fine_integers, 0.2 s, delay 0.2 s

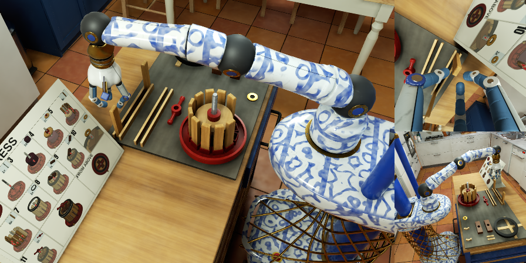R 693 173 173, 9 1 -100, 100 2 9, 26, tips 0 -32 147, 13 7 147, -13 8 147. Base. Camera 205 748 938, 22 -58 -79, -94 -35 0
69272,17309,17302,21620,21989,1034,2569,0,-3203,14668,1307,748,14692,-1333,780,14679,0,0,0

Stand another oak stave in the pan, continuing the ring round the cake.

69514,17217,14900,21592,21959,1152,2563,0,-3182,14645,1312,756,14688,-1355,757,14705,7,0,0
